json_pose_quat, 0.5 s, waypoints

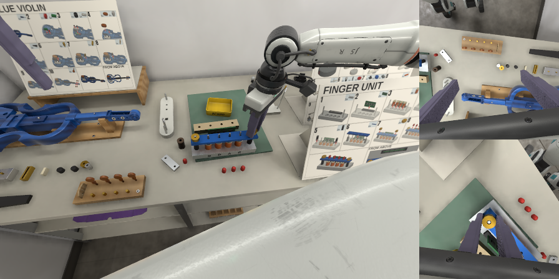R 403 -290 104, 0 0 -100, -44 90 0, 27. L 483 219 346, 0 0 -100, 0 100 0, 128. Base. Head -22 53. Camera 139 -28 509, 56 -22 -80, -37 -93 0
{"right": {"position": [0.403, -0.290, 0.104], "rotation": [0.002, 0.228, -0.974, -0.001], "gripper": 0.027}, "left": {"position": [0.483, 0.219, 0.346], "rotation": [0.000, 0.000, 1.000, 0.000], "gripper": 0.128}, "base": [0.000, 0.000, 0.000], "head": [-0.382, 0.925]}

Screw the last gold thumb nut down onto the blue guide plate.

{"right": {"position": [0.404, -0.290, 0.104], "rotation": [0.000, -0.228, -0.974, 0.000], "gripper": 0.023}}
